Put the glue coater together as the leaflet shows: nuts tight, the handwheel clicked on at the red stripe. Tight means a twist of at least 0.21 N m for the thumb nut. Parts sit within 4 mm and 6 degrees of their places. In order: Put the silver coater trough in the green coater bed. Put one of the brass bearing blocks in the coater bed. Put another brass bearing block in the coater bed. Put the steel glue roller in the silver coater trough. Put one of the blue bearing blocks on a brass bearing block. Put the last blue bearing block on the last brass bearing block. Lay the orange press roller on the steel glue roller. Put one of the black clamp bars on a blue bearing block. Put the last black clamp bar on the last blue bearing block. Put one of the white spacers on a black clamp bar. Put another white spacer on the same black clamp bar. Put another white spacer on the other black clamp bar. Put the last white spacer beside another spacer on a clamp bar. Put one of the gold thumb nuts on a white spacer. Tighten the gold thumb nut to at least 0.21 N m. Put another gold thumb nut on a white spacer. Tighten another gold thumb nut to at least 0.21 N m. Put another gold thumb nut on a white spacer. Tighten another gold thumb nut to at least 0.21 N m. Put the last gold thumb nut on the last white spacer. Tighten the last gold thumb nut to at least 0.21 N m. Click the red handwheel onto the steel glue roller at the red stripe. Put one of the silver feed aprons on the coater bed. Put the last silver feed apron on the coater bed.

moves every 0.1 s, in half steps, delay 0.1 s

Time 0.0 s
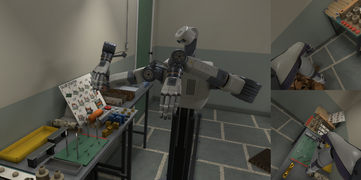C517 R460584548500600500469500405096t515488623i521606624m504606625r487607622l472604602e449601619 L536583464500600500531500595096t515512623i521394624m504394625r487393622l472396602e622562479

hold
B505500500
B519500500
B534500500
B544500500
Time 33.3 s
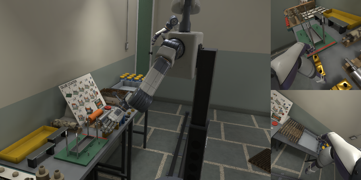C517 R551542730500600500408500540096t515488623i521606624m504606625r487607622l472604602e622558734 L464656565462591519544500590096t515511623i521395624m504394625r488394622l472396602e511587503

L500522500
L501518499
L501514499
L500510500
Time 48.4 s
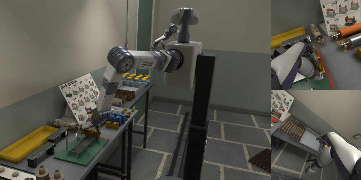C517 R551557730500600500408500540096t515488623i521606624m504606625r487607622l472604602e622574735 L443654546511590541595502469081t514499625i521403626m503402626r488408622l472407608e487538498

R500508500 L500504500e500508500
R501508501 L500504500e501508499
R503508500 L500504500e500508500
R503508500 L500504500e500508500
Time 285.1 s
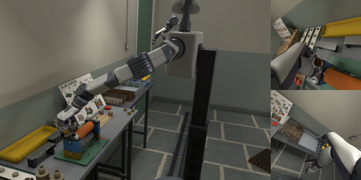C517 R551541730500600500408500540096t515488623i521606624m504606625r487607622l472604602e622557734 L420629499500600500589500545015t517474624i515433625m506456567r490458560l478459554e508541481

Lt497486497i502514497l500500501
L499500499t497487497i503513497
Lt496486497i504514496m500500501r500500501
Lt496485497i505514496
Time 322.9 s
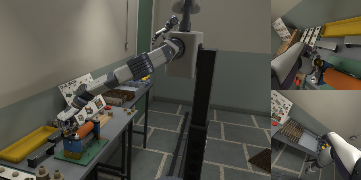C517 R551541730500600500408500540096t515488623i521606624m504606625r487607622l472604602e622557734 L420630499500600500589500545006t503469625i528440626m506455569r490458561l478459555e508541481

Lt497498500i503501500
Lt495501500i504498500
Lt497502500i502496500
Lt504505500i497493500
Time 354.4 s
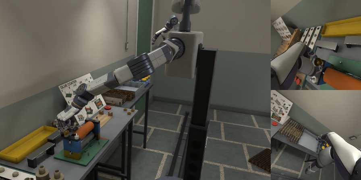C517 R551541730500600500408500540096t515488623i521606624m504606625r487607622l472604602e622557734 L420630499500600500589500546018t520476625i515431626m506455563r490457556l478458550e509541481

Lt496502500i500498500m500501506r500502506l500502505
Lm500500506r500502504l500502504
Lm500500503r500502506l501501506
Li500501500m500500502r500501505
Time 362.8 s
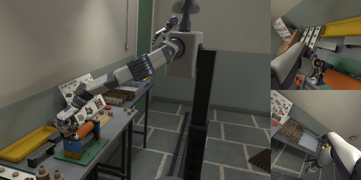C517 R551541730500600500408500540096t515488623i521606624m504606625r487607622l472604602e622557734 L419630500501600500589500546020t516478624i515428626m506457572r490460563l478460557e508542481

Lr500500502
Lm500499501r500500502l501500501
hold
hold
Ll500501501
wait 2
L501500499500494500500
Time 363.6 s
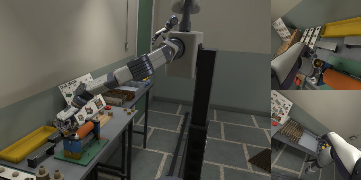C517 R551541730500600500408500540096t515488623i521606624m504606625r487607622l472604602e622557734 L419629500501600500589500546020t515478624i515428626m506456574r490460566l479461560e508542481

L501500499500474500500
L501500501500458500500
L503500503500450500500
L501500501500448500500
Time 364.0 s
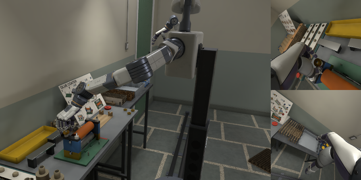C517 R551541730500600500408500540096t515488623i521606624m504606625r487607622l472604602e622557734 L419629500500600500574500567020t515478624i515428626m506456574r490460566l479461560e506547483

L501500501500446500500
L501500501499444499500
L501500501499442499500
L500502503500440500500
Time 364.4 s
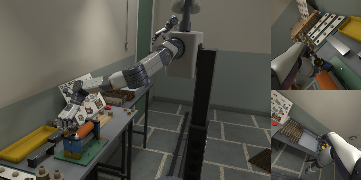C517 R551541730500600500408500540096t515488623i521606624m504606625r487607622l472604602e622557734 L420629500500600500542500591020t515478624i515428626m506456574r490460566l479461560e502555488

L501502501500438500500
L500500500499444499500
L500500500499466499500
hold
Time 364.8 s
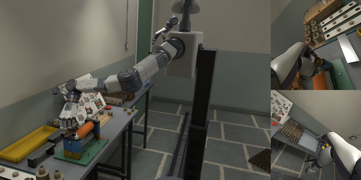C517 R551541730500600500408500540096t515488623i521606624m504606625r487607622l472604602e622557734 L420629500500600500505500600021t515478624i515428626m506456574r490460566l479461560e496562495

hold
hold
hold
hold
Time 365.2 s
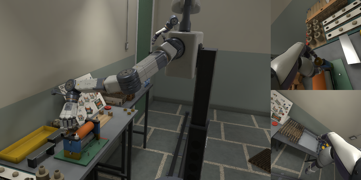C517 R551541730500600500408500540096t515488623i521606624m504606625r487607622l472604602e622557734 L420629500501600500505500600021t515478624i515428626m506456574r490460566l479461560e496562495

L500500500
hold
hold
Lt500495500i500506500
hold
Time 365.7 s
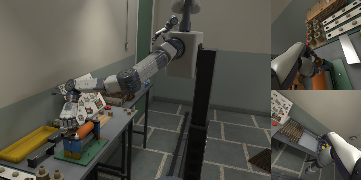C517 R551541730500600500408500540096t515488623i521606624m504606625r487607622l472604602e622557734 L420629500501600500505500600019t515477624i515429626m506456574r490460566l479461560e496562495

Li500507500
Lt500496500i500501499
Lt500496500
Lt499496500
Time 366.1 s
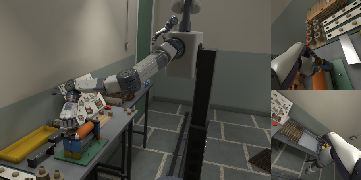C517 R551541730500600500408500540096t515488623i521606624m504606625r487607622l472604602e622557734 L420629500501600500505500600013t516472625i515431626m506456574r490460566l479461560e496562495

Lt500497499i501508499
Lt500493498i501513498m500500497r500500498l500499498
Lt501489496i502517496r500500497l501500497
Lm500500497l501499497
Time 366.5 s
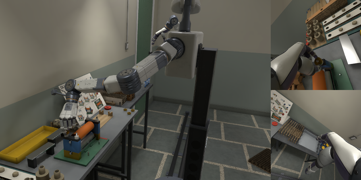C517 R551541730500600500408500540096t515488623i521606624m504606625r487607622l472604602e622557734 L420629500501600500505500600011t515471624i515433626m506456572r490460564l479461558e496562495

Lm500500497r500500497l501499497
Lm500500497r500500497
Lm500500497l500500498
Lm500500497r500500497l500500498
hold
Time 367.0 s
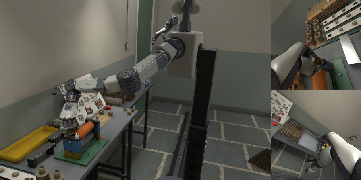C517 R551541730500600500408500540096t515488623i521606624m504606625r487607622l472604602e622557734 L420629500501600500505500600011t516471624i515433626m506456568r490460561l479460554e496562495

Lm500500497r500499497l500499498
hold
L500500500m500500497r500499498l500499498
hold
hold
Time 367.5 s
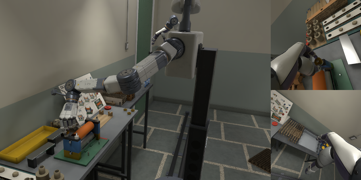C517 R551541730500600500408500540096t515488623i521606624m504606625r487607622l472604602e622557734 L420629500501600500505500600011t516471624i515433626m506456563r490459557l478459551e496562495

Lm500499499r500499499
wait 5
L501500501500506500500
L500500500500528500500
L500500500500550500500
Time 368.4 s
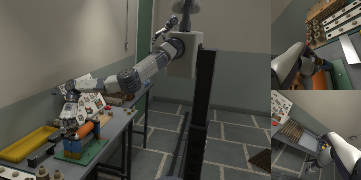C517 R551541730500600500408500540096t515488623i521606624m504606625r487607622l472604602e622557734 L420630500501600500509500600012t516471624i515433626m506455562r490458556l478459551e498560494

L499500501500562500500
L499498501501562501500t497489497r499499499
L499498501501560501500
L497498503501558501500
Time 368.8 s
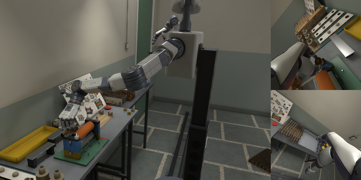C517 R552541730500600500408500540096t515488623i521606624m504606625r487607622l472604602e622557734 L421629499501600499549500587012t518471624i515433625m506455562r490457556l478459551e504552486

L496498504501546501500
L499498504501530501500
L501498501500520500500
L500498503501518499500
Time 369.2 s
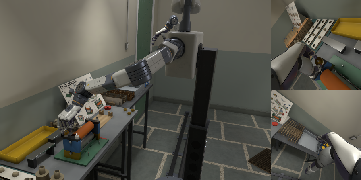C517 R551541730500600500408500540096t515488623i521606624m504606625r487607622l472604602e622557734 L421629499500600499572500570011t517470624i515433626m506455562r489457556l478459551e507546482

L500498503501518499500
L500500500501518501500t496490497i503515496
L500500500501518501500
L500500500500516500500
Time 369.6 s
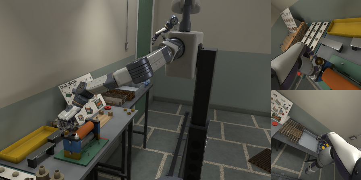C517 R551541730500600500408500540096t515488623i521606624m504606625r487607622l472604602e622557734 L421629499500600500580500560011t518471624i515433626m506455562r489457556l478459551e508544481

L500500500500516500500
L497500503500518500500
L499500501500518500500
L499498501501514501500
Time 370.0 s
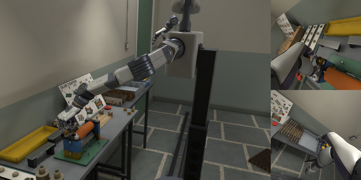C517 R551541730500600500408500540096t515488623i521606624m504606625r487607622l472604602e622557734 L421629498501600499587500550008t513468623i515435625m506455562r489457556l478459551e509541480

Lt502492498
L499500504
hold
hold
Lt501496499i501507498e504510499
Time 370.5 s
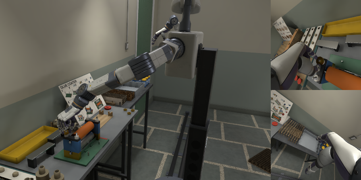C517 R551541730500600500408500540096t515488623i521606624m504606625r487607622l472604602e622557734 L421629498500600499589500546008t514468623i515435625m506455562r489457556l478459551e510541480

Lt499500500i500501500
Lt500502500i500498500
Lt500504500i500496500
Lt501504500
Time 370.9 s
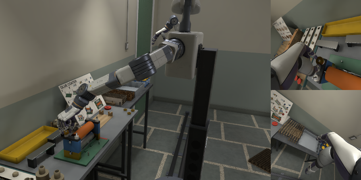C517 R551541730500600500408500540096t515488623i521606624m504606625r487607622l472604602e622557735 L421629498500600500589500545011t513470623i515432626m506455562r489457556l478459551e510542480

hold
hold
Lt500502501i500499500m500501503r500501502l500501502
Lt500503501m500501506r501503503l501503503
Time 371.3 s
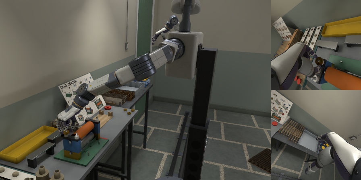C517 R551541730500600500408500540096t515488623i521606624m504606625r487607622l472604602e622557735 L421629498500600500589500546016t514473623i515430625m506455563r490457556l478459551e510542480

Lt501503501r500502506l501502505
Lm500500506r500501504
Lt501502500m500500506
Lm500500505r500500502l500500502
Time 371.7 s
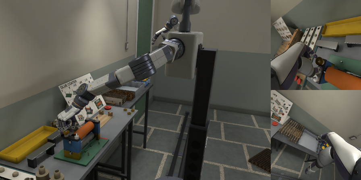C517 R551541730500600500408500540096t515488623i521606624m504606625r487607622l472604602e622557735 L421629498500600500589500546018t515476624i515429625m506456571r490460562l479461556e510542480

Lt500501500m500500502r500500502
Lm500500502r500500502l500500502
Lm500500501r500500502l500500502
Lr500500502
Lr500500502
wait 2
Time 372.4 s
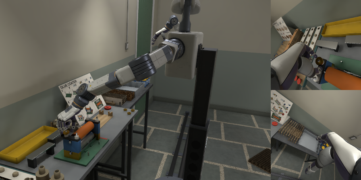C517 R551541730500600500408500540096t515488623i521606624m504606625r487607622l472604602e622557735 L421629498500600500589500546019t515477624i515429626m506457574r490460566l478461559e510542480

L499500501t500503500i500497500
L497500503
L497502506
L496504507
L497504506
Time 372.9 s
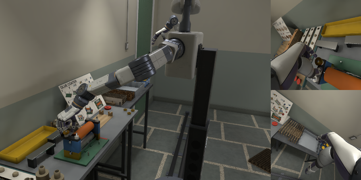C517 R551541730500600500408500540096t515488623i521606624m504606625r487607622l472604602e622557735 L420630499500600500589500546024t515480624i515426626m506456574r490460566l478461559e510543480

L499504501
hold
L500502500
hold
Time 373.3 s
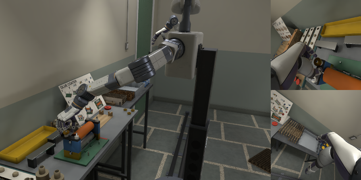C517 R551541730500600500408500540096t515488623i521606624m504606625r487607622l472604602e622557735 L420630499500600500589500546024t515480624i515426626m506456574r490460566l478461559e510544480

hold
L500500500t501495500i500505500
hold
Lt500495500i500505500
Lt500496500i500506500
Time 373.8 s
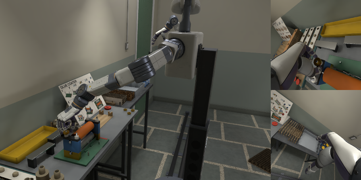C517 R551541730500600500408500540096t515488623i521606624m504606625r487607622l472604602e622557735 L420630499500600500589500546016t515475624i515431626m506456574r490460566l478461559e510544480

Li500506500
Lt500497500i500501499
Li500505499
Lt500492498i501511497m500500498r500500498l501500499
Lt501488497i502516496m500500497r500500497l501500497
Lt501487496i502516495m500500497
Lt501487497i502516496m500500497r500500497l501500497
Lm500500497r500500497
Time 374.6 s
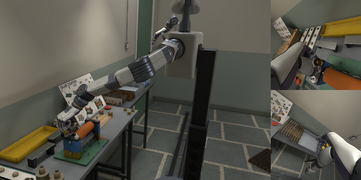C517 R551541730500600500408500540096t515488623i521606624m504606625r487607622l472604602e622557735 L420630499500600500589500546013t515473624i515433625m506456571r490460563l479461556e510544480

Lm500500497l500499498
Lm500500497r500500497l500500498
hold
Lm500500497r500499497l500499498
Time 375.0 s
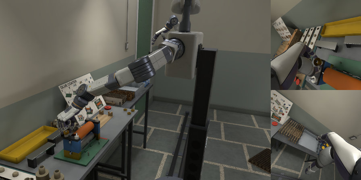C517 R551541730500600500408500540096t515488623i521606624m504606625r487607622l472604602e622557735 L420630499500600500589500546013t515473624i515433626m507456567r490460559l479461553e510544480

hold
Lm500500497r500499498
Lm500499498r500499498l500499499
hold
hold
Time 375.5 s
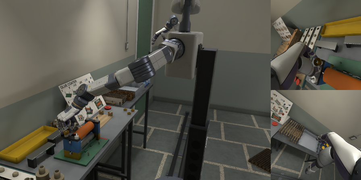C517 R551541730500600500408500540096t515488623i521606624m504606625r487607622l472604602e622557735 L420630499500600500589500546013t515473624i515433626m507455563r490458556l478459551e510544480

Lr500498499
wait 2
Lt500492498i501508498m500500501r500501501l500500501
Lt500504500i500496500m500500502r500502502l500501502
Lt500505500i500495500m500500503r500502503
Lm500500503l501501502
Lr500500502
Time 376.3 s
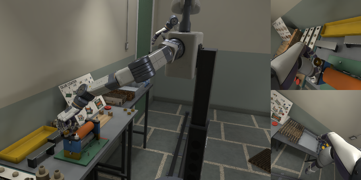C517 R551541730500600500408500540096t515488623i521606624m504606625r487607622l472604602e622557735 L420630500500600500589500546020t515477624i515429626m507455566r490459559l478460553e510544480

Lm500500502r500500502l501500502
Lt500499500i500502500
Lt501493499i501507499m500500502
Lt501485497i502515497r500500501
Lt501481496i502518496l500500501
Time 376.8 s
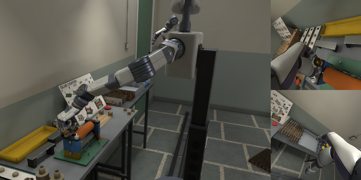C517 R551541730500600500408500540096t515488623i521606624m504606625r487607622l472604602e622557735 L420630499500600500589500546014t516473624i515432625m507455569r490459561l479460555e510544480

Lt497484496i503518496
hold
Lt497484496i504518495m500500501
Lt497483496i504518495
Lt496481496i504518494r500500501
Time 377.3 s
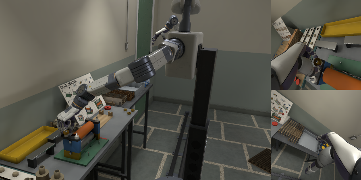C517 R551541730500600500408500540096t515488623i521606624m504606625r487607622l472604602e622557735 L420630500500600500589500546012t513472624i518434626m507455569r490459561l479460556e510544480

Lt497481496i503518494
Lt498481497i502519495
Lt499480497i501519495
hold
